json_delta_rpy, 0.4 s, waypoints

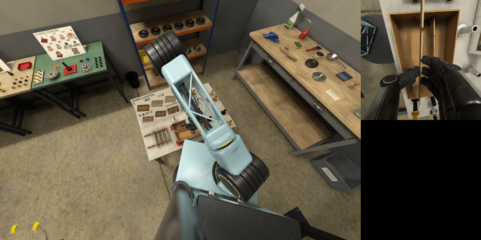R 402 213 142, 8 5 -100, 89 45 10, 0, tips 0 -11 175, 30 8 178, 0 9 178, -30 9 177. Base. Head 13 65. Camera -1 217 1136, 42 9 -90, 22 -98 0

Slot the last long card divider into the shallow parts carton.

{"arm": {"position": {"x": 5.3, "y": -11.5, "z": -8.1}, "rotation": {"roll": -0.1, "pitch": -0.7, "yaw": 6.8}, "thumb": {"thumb_x": 0.0, "thumb_y": 25.0, "thumb_z": -13.9}, "index": {"index_x": 0.0, "index_y": -14.4, "index_z": -6.8}, "middle": {"middle_x": 0.0, "middle_y": -15.7, "middle_z": -6.9}, "ring": {"ring_x": 0.0, "ring_y": -12.8, "ring_z": -5.7}}, "base": {"forward": 0.2, "left": 0.0, "turn_left": 0.0}}
